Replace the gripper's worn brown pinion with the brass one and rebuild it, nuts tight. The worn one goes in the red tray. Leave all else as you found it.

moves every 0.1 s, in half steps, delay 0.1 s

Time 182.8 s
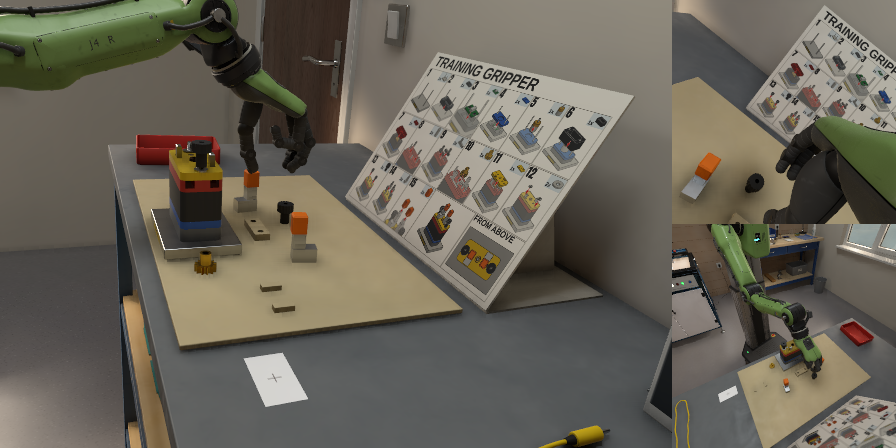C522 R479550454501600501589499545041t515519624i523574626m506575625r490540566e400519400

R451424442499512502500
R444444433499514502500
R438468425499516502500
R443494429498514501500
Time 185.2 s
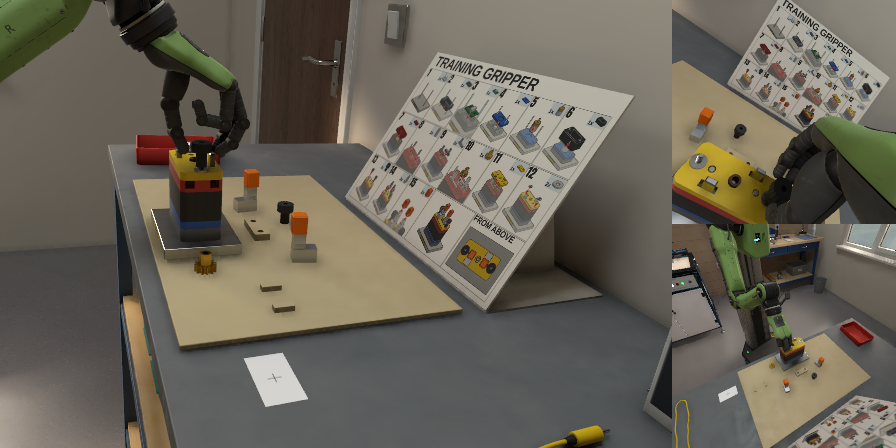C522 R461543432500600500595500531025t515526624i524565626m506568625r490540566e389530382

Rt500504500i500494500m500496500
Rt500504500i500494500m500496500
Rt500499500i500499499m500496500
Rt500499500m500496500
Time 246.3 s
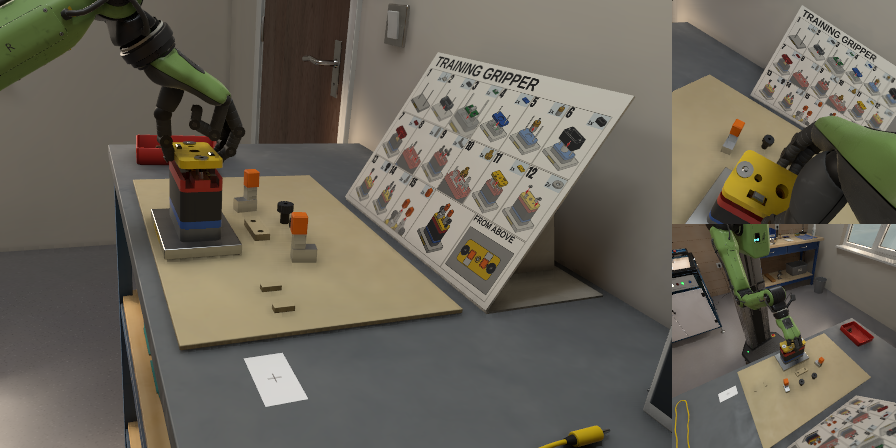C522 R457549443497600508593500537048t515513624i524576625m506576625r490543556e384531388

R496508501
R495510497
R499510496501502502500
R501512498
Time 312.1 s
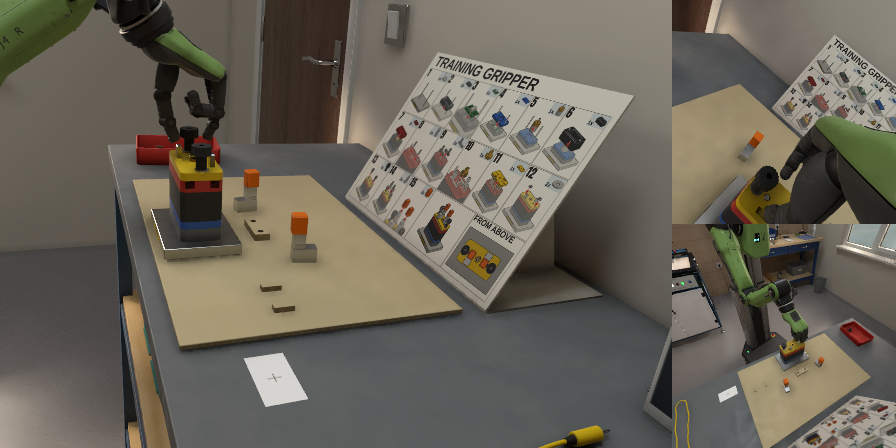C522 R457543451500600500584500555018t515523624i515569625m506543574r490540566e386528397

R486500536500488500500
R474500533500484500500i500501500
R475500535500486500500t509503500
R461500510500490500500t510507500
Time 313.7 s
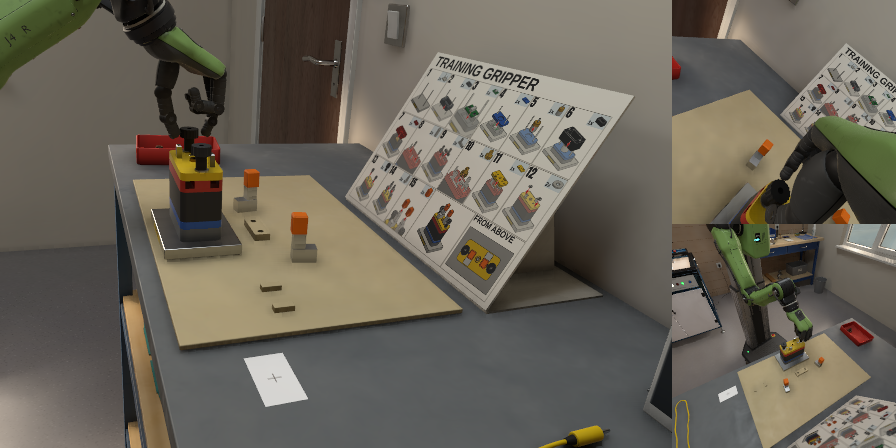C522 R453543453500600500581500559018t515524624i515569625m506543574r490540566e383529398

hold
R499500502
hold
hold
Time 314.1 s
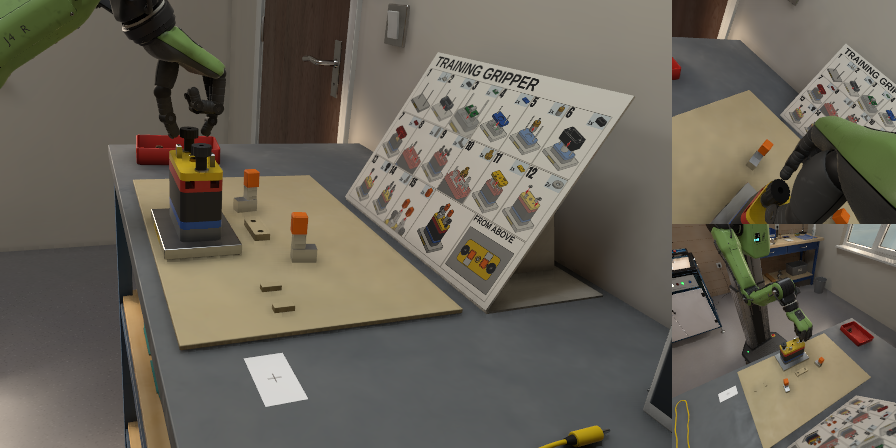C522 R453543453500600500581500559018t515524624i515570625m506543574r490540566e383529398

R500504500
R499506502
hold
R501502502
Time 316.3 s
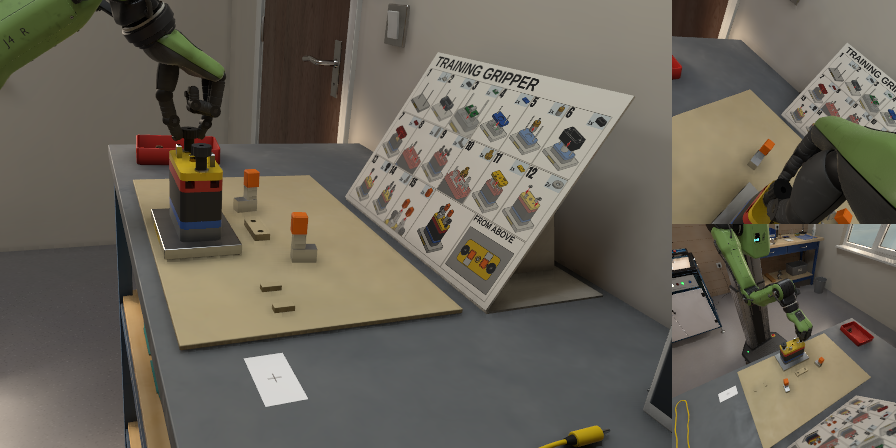C522 R453544454500600500581500559009t515529624i515562625m507544568r490541560e383529398

Rm500500497r500501497
hold
Rm500500497r500501498
hold
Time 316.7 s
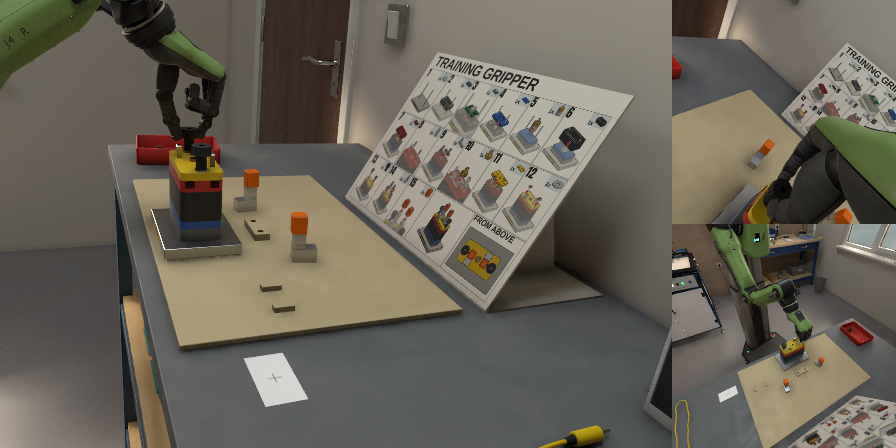C522 R453544454500600500581500559009t515529624i516561625m507544564r490542557e383529398

hold
Rm500501499r500501499
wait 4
Rt501509497i501491497m500500501r500500501
Rt500496500i500504500m500500502r500499502
Rt498495500i501504500m500500503r500499503
Rt493497500i506503500m500500503
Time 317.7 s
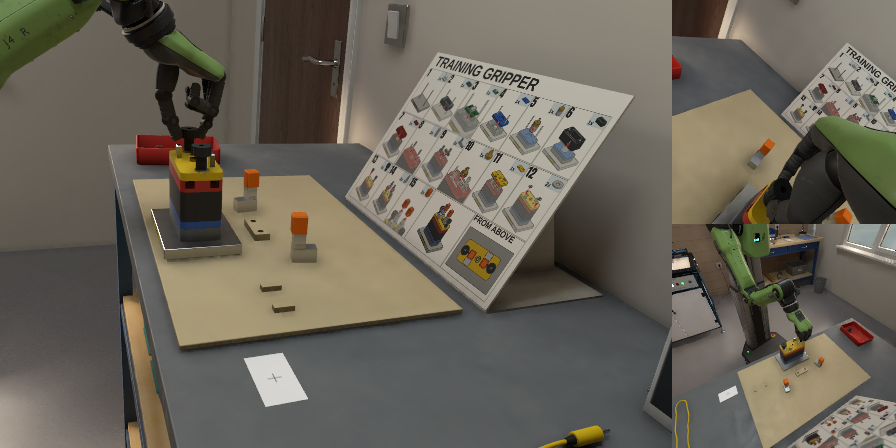C522 R453544454500600500581500559013t515526624i516564625m507545565r490542557e383529398

Rt488502500i511498500r500500502
Rt487506500i513494500m500500502
Rt492508500i509493500r500500501
Rt501510500i501490499r500500501
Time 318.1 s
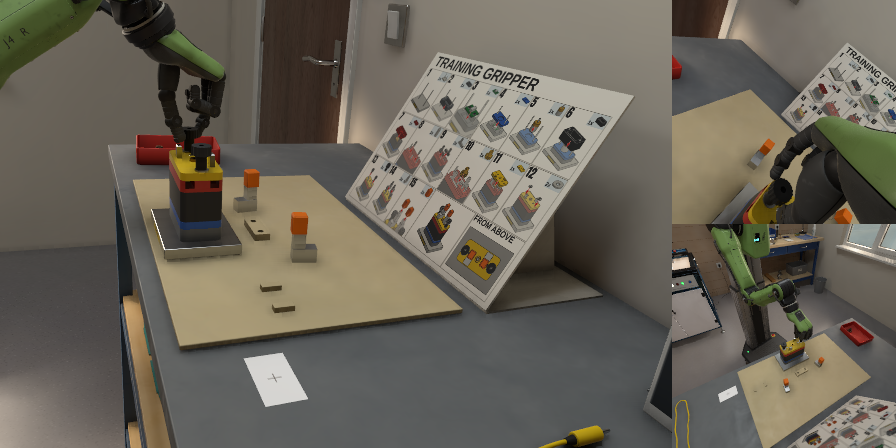C522 R453544454500600500581500559007t501530624i530560625m507545568r490542559e383529398

Rt509514499i493486496m500500501
Rt513516497i491483493
Rt515511499i493487495m500500501r500500501
Rt515511498
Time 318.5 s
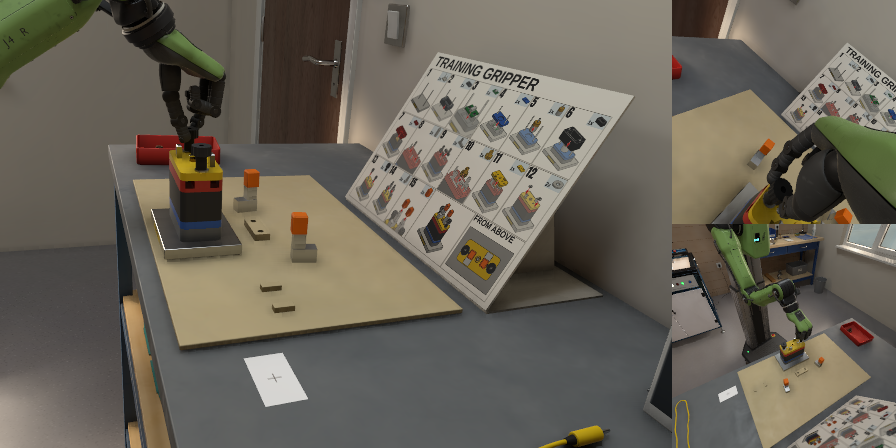C522 R453544454500600500581500559001t504534625i529555625m507545569r490542560e383529398

Rt514511497i492487494
Rt514513496i492486493m500500501
Rt514514495
Rt514516494i495485493
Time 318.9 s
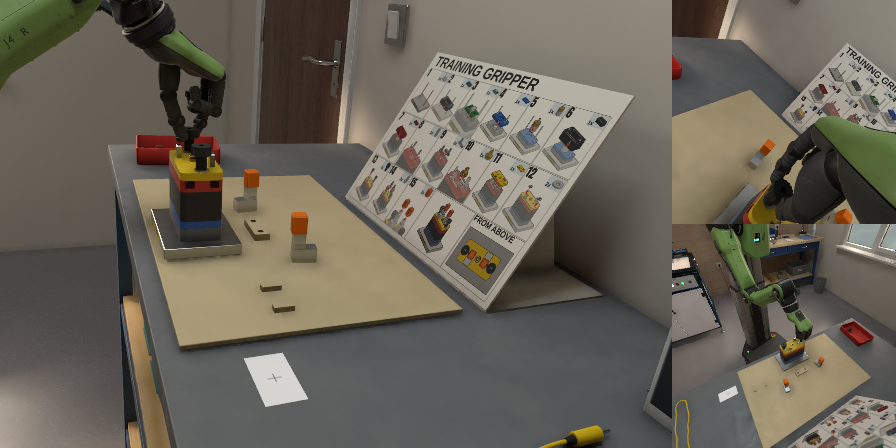C522 R453544454500600500580500559006t507531625i523559625m507544569r490542561e383529398

Rt514518494
Ri497483493
Rt511520493
Rt505499500i498501500
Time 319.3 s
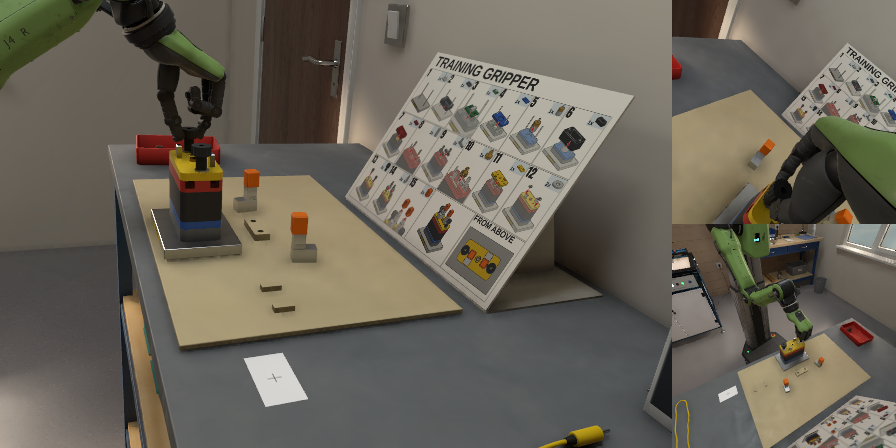C522 R453544454500600500580500559009t513529625i516561625m507545570r490542561e383529398

Rt504496500i499504500
Rt502496500i499505500r500499501
Rt496498499i503503499
Rt489501499i509500499
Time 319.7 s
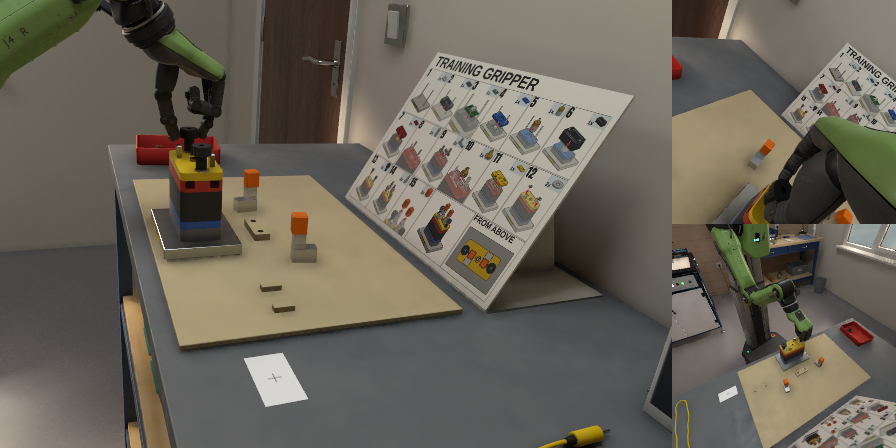C522 R453544454500600500580500559015t515525625i516566625m507545570r490541562e383529398

Rt486505500i514495500
Rt487507500i512493500
Rt496509500i505491500
Rt506513499i496487497
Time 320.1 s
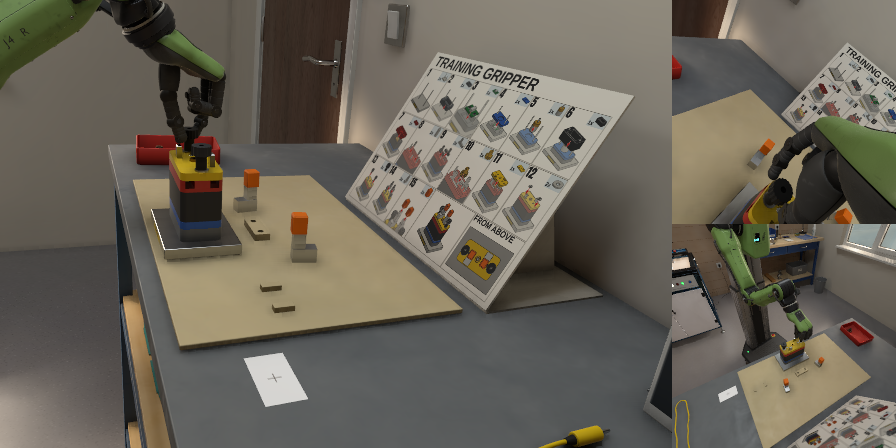C522 R453544454500600500581500559005t500531624i531559625m507545570r490541562e383529398

Rt513516497i491484494
Rt515511499i492487495
Rt515510498
Rt515511497
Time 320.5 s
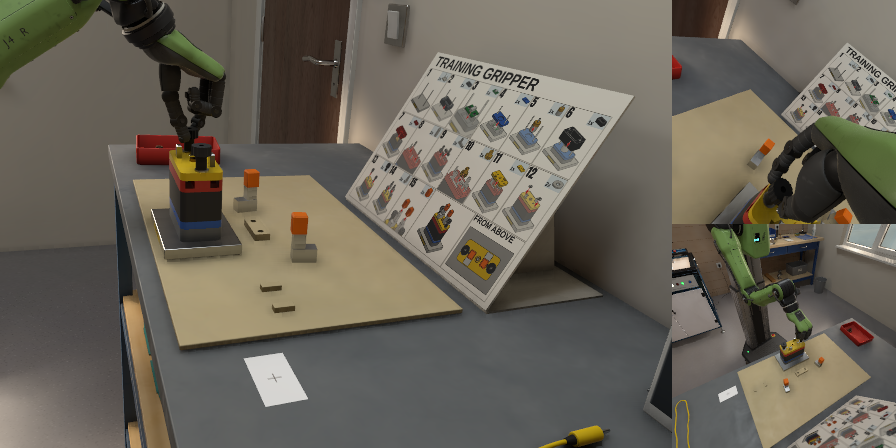C522 R453544454500600500580500559002t504534625i527557625m507545570r490541562e383529398

Rt515513496i494486493
Rt515514496i493486493
Rt515515495
Rt515516494i494485493
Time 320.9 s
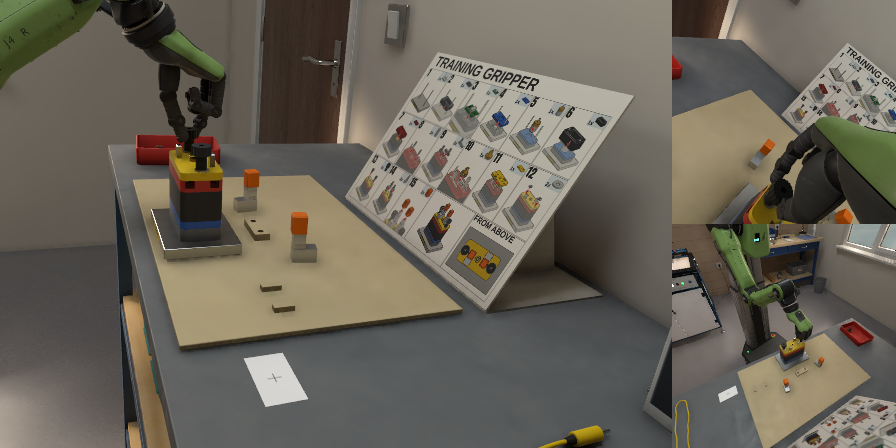C522 R453544454500600500580500559006t506531624i522559625m507545570r490541562e383529398

Rt515518494
hold
Rt508500500i497501500
Rt508497500i498504500
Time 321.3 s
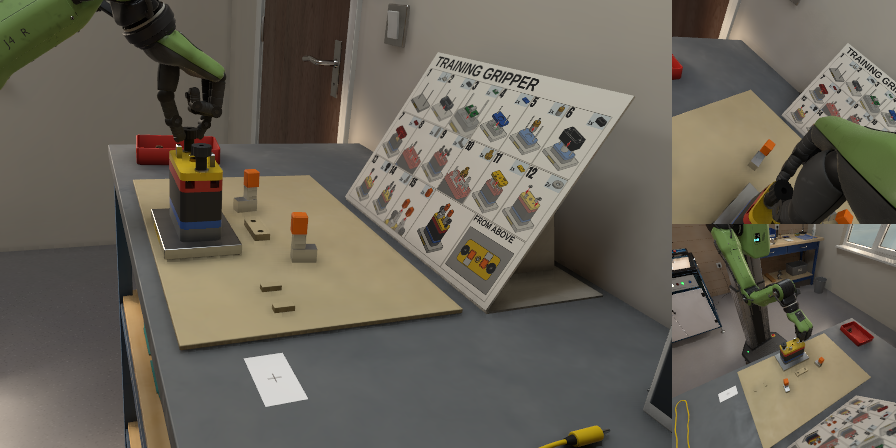C522 R453545454500600500580500560009t511529624i516561625m507545570r490541562e383529398

Rt506495500i498505500
Rt500497500i501503500
Rt492499500i507501500
Rt487504500i513497500
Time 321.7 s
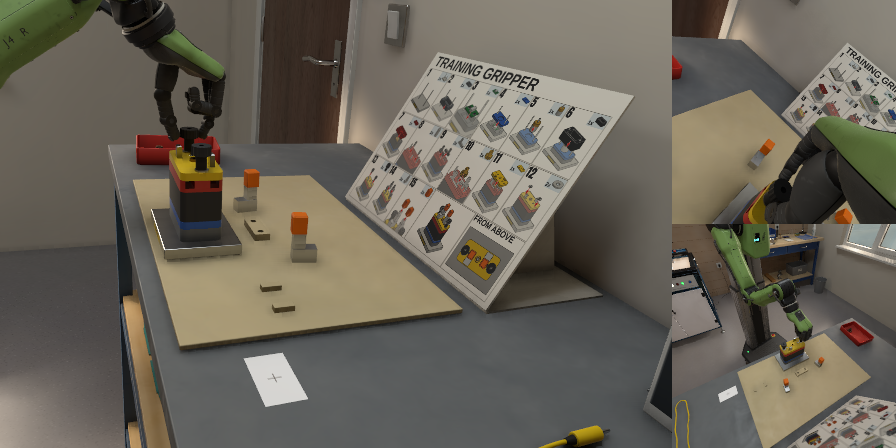C522 R453544454500600500580500559016t513524624i518566625m507545570r490541562e383529398

Rt486507500i514493500
Rt492509499i508492499
Rt502511499i499489498
Rt511515498i492485495
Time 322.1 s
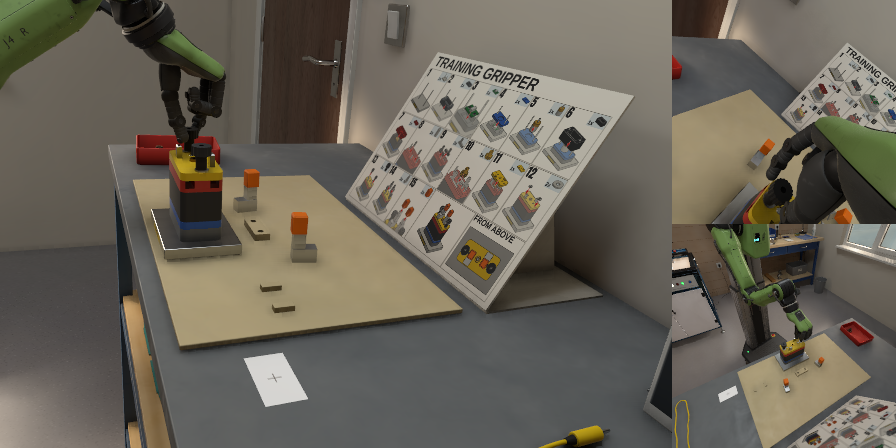C522 R453544454500600500581500559002t501534624i530557625m507545570r490541562e383529398

Rt513516497i491484494
Rt515510499i493488495
Rt515510498
Rt516511497i494487494
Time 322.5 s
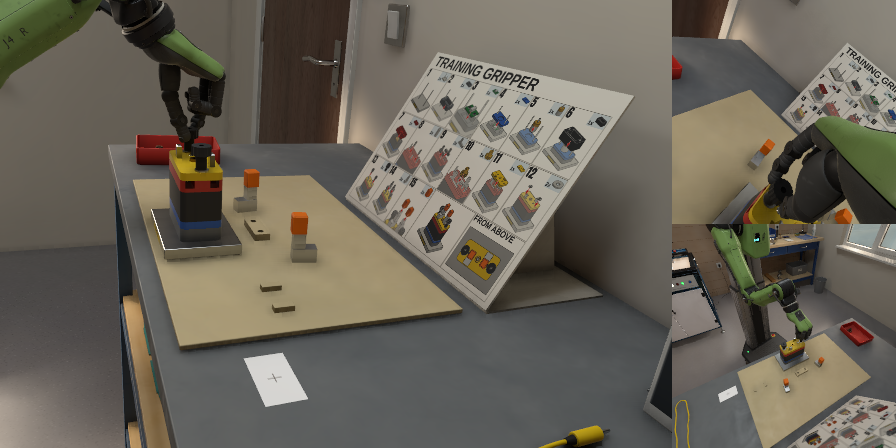C522 R453544454500600500580500559001t503534624i527556625m507545570r490541562e383529398

Rt516513496i494487493
Rt516514496i493486493
Rt516515495
Rt517516494
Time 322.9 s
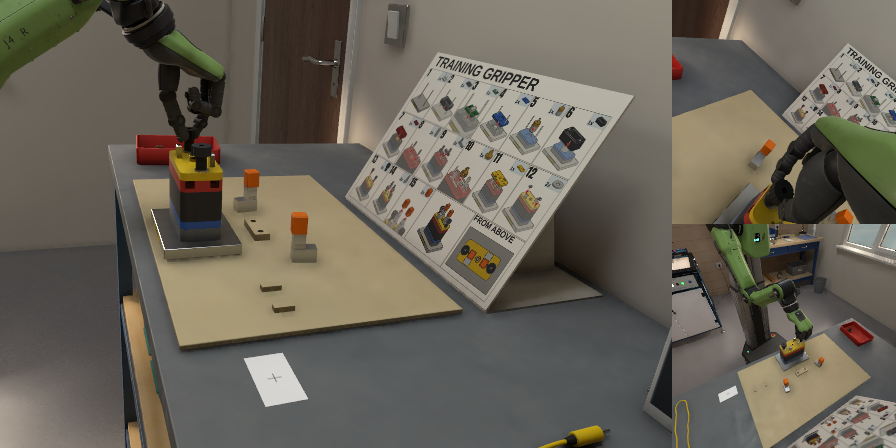C522 R452544454500600500580500560006t504531624i521559625m507545570r490541562e383529398

Rt517518494
Ri499484494
Rt511498501i496504500
Rt511495501i496507500
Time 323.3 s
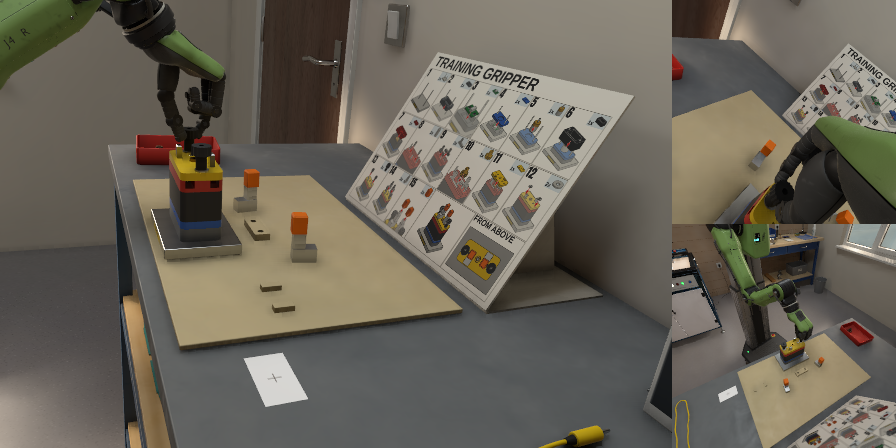C522 R452544454500600500580500560009t507529624i518561625m507545570r490541562e383529398

Rt509495501
Rt498498500i504502500
Rt489502500i511498500
Rt485506500i514494500
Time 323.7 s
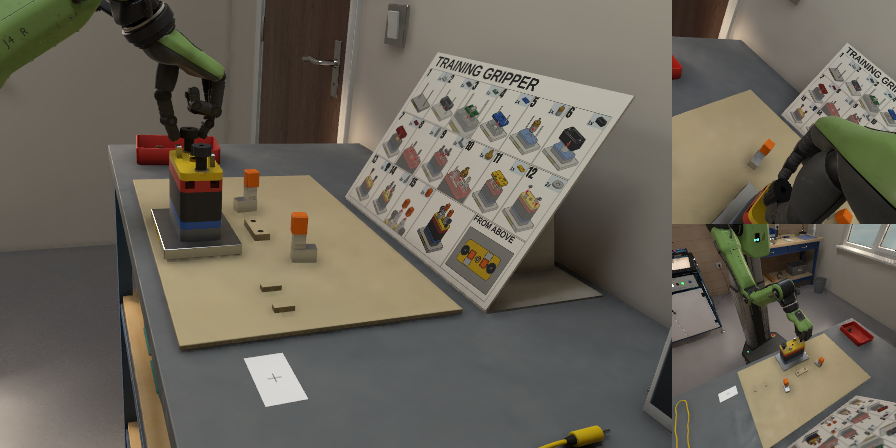C522 R453544454500600500580500559015t511525625i521566625m507545570r490541562e383529398

Rt489508500i511492500
Rt498510500i503491499
Rt507514498i494487496
Rt513516497i491483494
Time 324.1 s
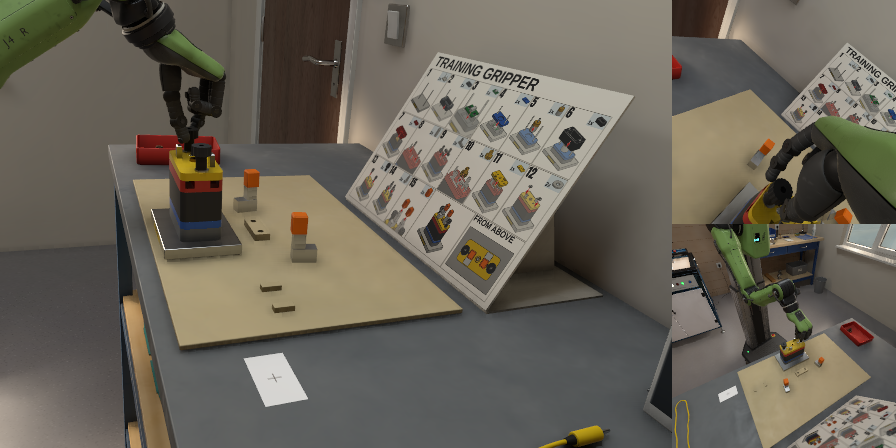C522 R453544454500600500581500559002t502534625i530556625m507545570r490541562e383529398

Rt515511498i492486495
Rt515511498
Rt515512497i492487494
Rt515513496
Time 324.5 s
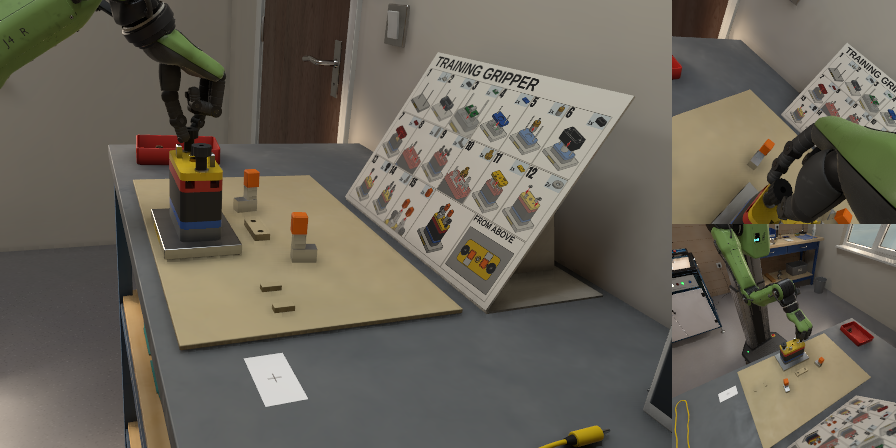C522 R453544454500600500580500559003t505532625i527557626m507545570r490541562e383529398

Rt515515495i493486492
Rt515516494
Rt515517494i494485493
hold
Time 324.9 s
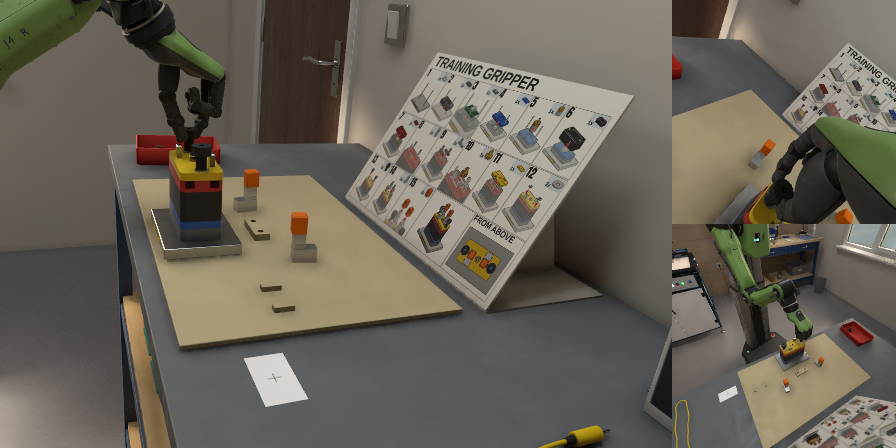C522 R453545454500600500580500560006t505531623i521559625m507545570r490541562e383529398

hold
Rt511516495i500484494
Rt511508498i499493497
Rt512497501i498504500
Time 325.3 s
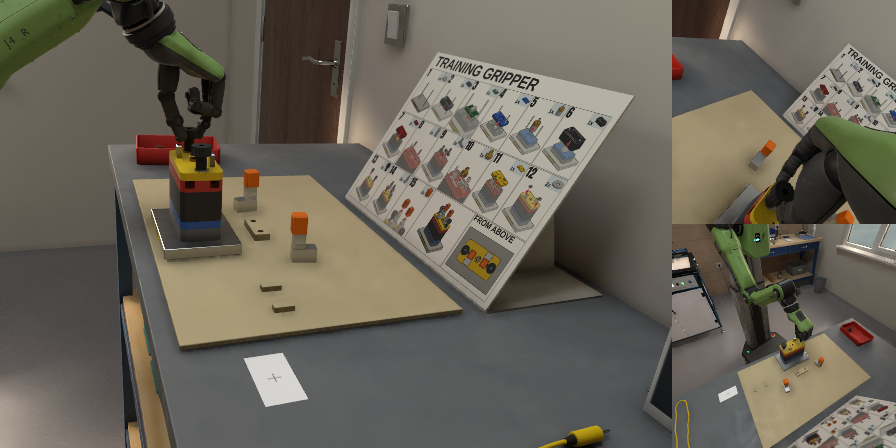C522 R453545454500600500580500560008t505529623i517560625m507545570r490541562e383529398

Rt512495501i498506500
hold
Rt502498500i500502500
Rt499499500i501501500
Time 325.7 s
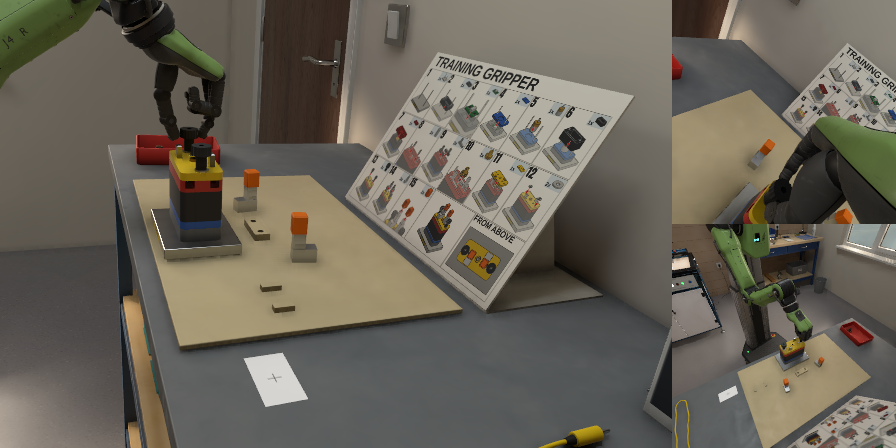C522 R453544454500600500580500559016t517524624i515566625m507545570r490541562e383529398

hold
Rt500501500i499500500m500500501
Rt499501500i499502500m499500502r500499503
Rr500499504
Rt499497500i500505500m500500502
Rt500492500i500509500m500500502
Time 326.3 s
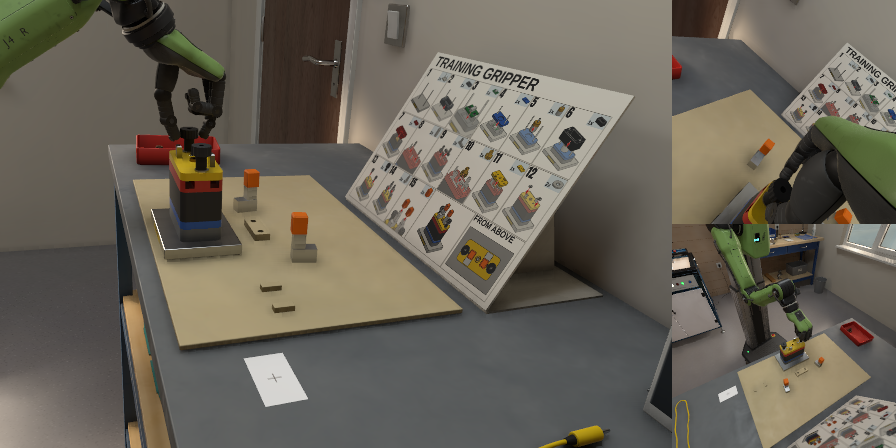C522 R453544454500600500581500559016t515525624i515568625m506545572r490540565e383529398

hold
Rm500499501
Rm500499501
hold
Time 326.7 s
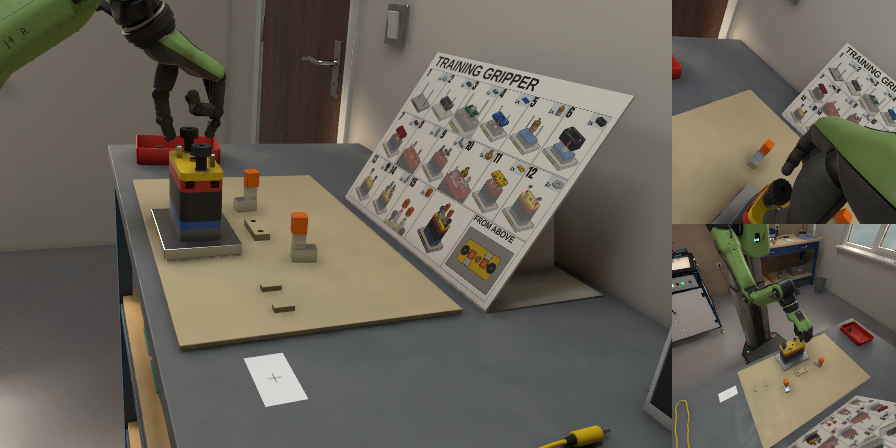C522 R453544454500600500581500559028t515517624i515577625m506543574r490540566e383529398

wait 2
R500496500
R507478496500502500500
R516458491500506500500
R546464473500518500500
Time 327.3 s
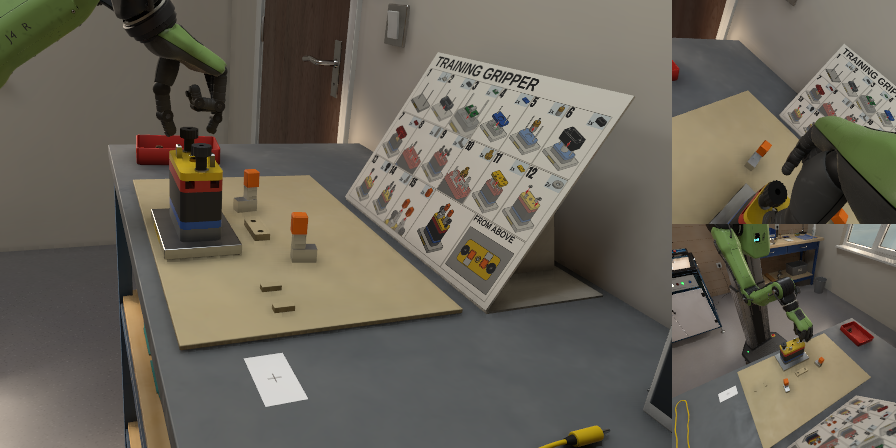C522 R454540453500600500582500558028t515517624i515577625m506543574r490540566e386528398

R578484455500532500500
R596500444500536500500
R597508441500536500500
R595516442500534500500
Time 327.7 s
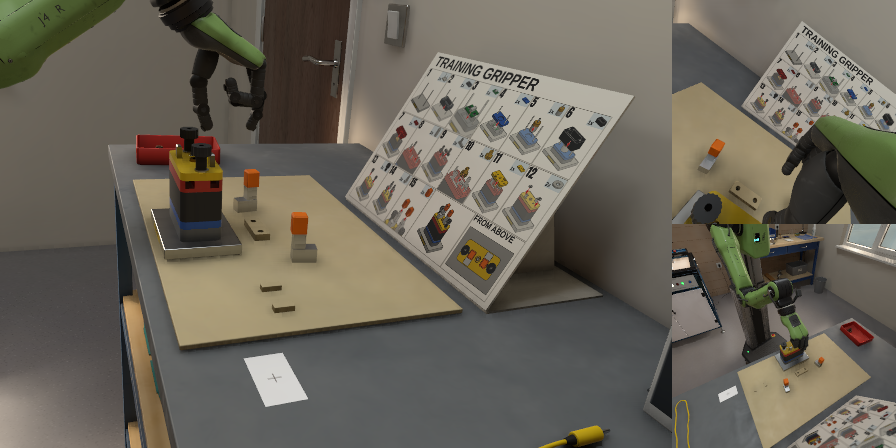C522 R473539442499600501593501536028t515517624i515577625m506543574r490540566e398522393

R594528444502530499500
R583544450501524498500
R570556456499518498500
R545564470499510498500
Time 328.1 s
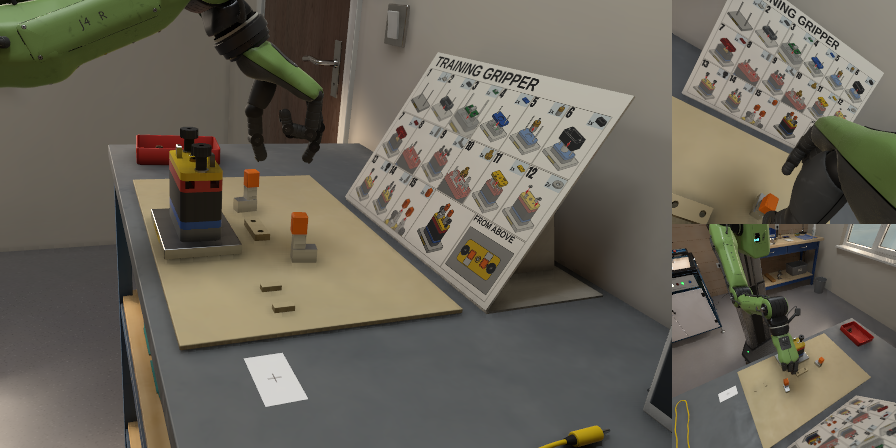C522 R491547432499600501598501518028t515517624i515577625m506543574r490540566e406516388

R521562485
R503542495
hold
hold
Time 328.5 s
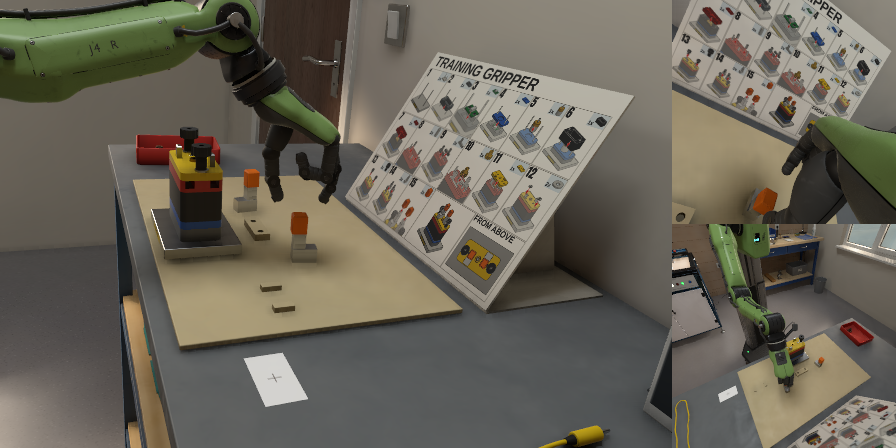C522 R493556430500600501599500517028t515517624i515577625m506543574r490540566e406517387

R500500500500500500500
hold
R500502500
R501516502
R502536501500498500500
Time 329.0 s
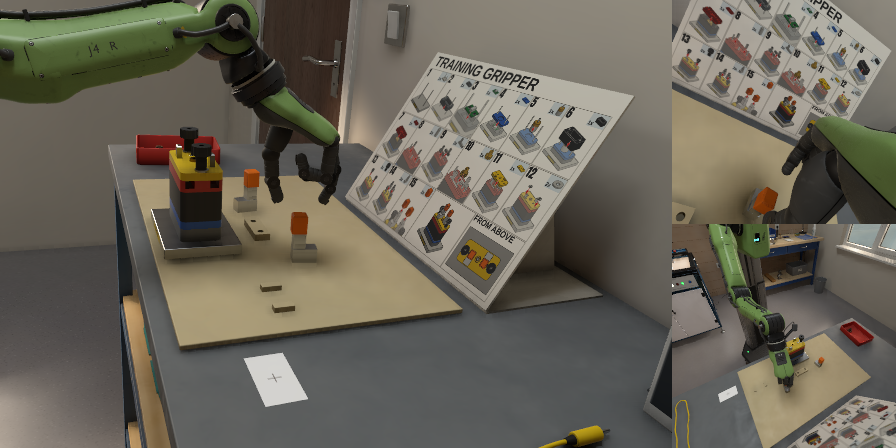C522 R493557430500600501599500517028t515517624i515577625m506543574r490540566e406517388

R502544501
R502540499500498500500
R500524500
R498508501
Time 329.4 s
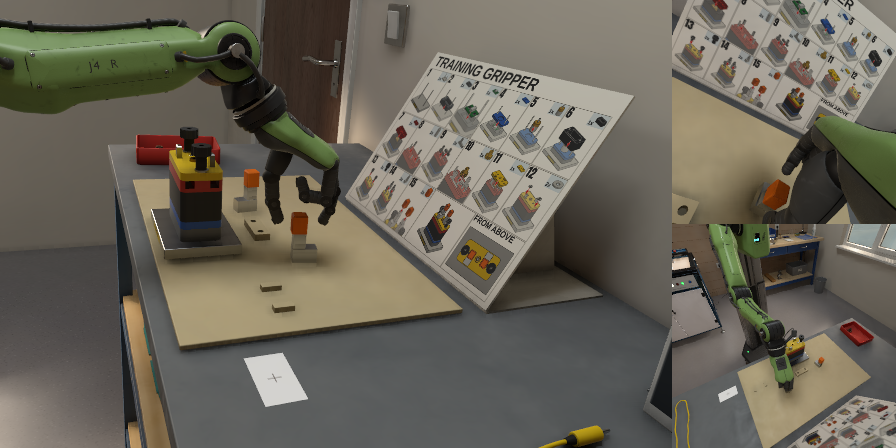C522 R494565430499600501598500518028t515517624i515577625m506543574r490540566e406517388

hold
hold
R500500500t500504500i500497500
Rt500505500i500496500
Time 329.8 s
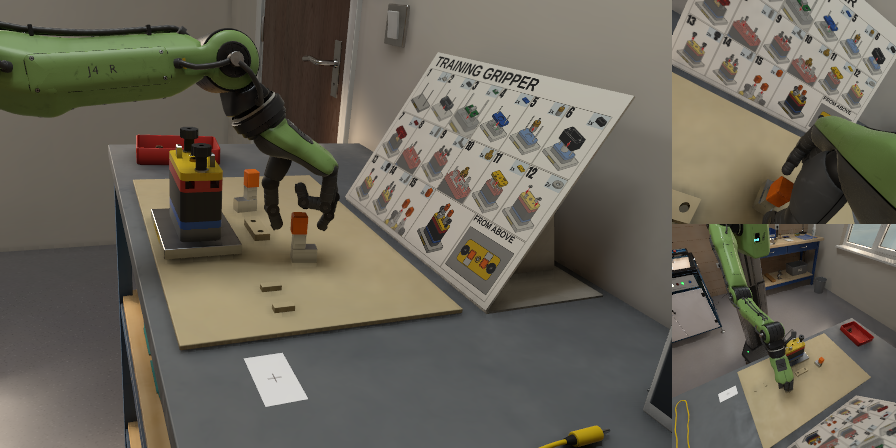C522 R494565430499600502598500519027t515518624i515576625m506543574r490540566e406517388

Rt500505500i500496500
Rt500504500i500496500
Rt500504500i500496500
Rt500504500i500496500
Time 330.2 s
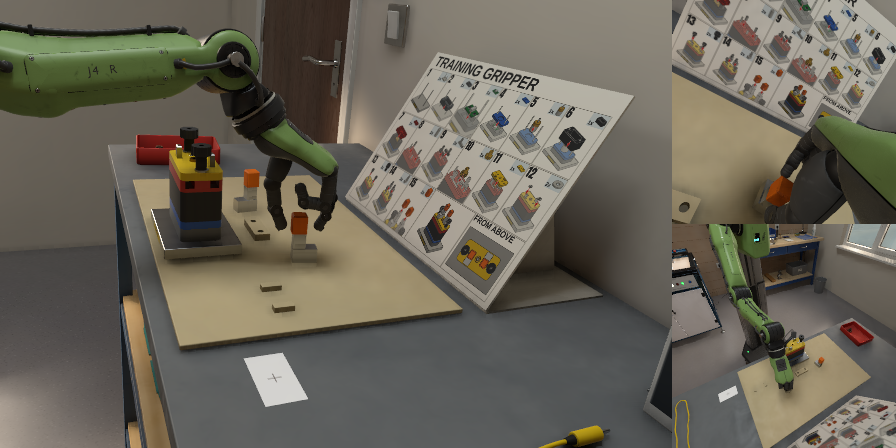C522 R494565430499600502598500519018t515524624i515571625m506543574r490540566e406517388

Rt500504500i500496500
Rt500504500i500496500
Rt500504500i500496500
Rt500504500i500496500
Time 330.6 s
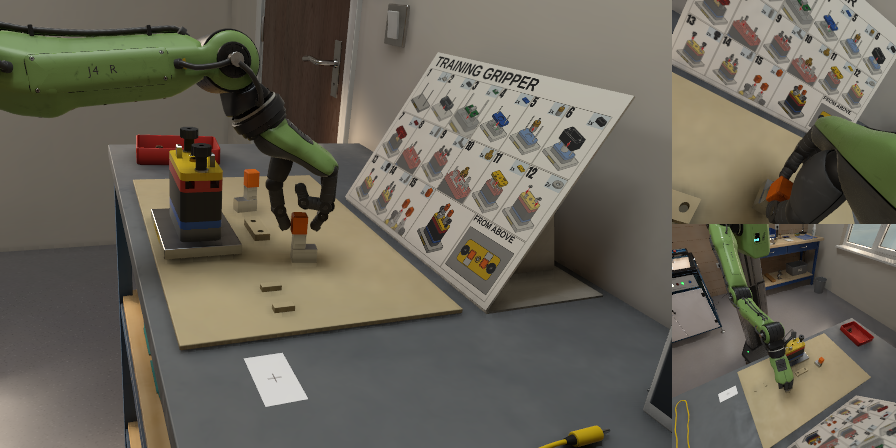C522 R494565430499600502598500518011t516529624i515566625m506543574r490540566e406517388

Rt500504500i500496500
Rt499504500i500496500
Rt499500500i500496500
Rt500504499i500497499
